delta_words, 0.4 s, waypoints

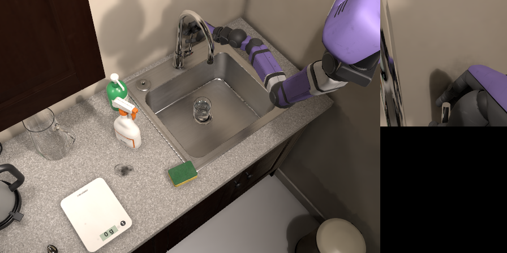R 56 1142 1112, -75 66 -3, -31 -31 90, 22, tips 15 25 124, 21 62 123, 4 62 123, -12 62 119, -28 65 108. Base. Camera 2180, 5 86 50, 100 -6 0

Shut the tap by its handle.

R right 20 up 2 near 6 tipaway 0 close 1t493511495i500510500m500510500r500510500l501509500 B500500500
